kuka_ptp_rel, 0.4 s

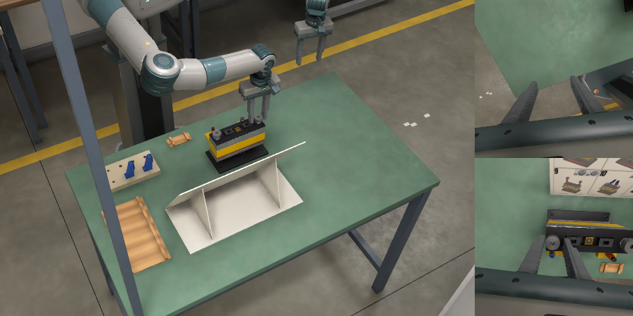R joints 80 8 -100 90 -100 79 101, 563 55 152, 0 0 -100, -31 -95 0, 38. L joints 94 65 -115 119 81 -70 -148, 490 374 187, 0 0 -100, -41 -91 0, 68. Torso joints 901. Base. Camera 1497 -879 1506, -48 43 -77, 65 76 2

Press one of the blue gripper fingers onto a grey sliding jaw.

R: PTP_REL {A1 0.84, A2 0.52, A3 0.45, A4 1.09, A5 0.72, A6 0.71, A7 -0.07}
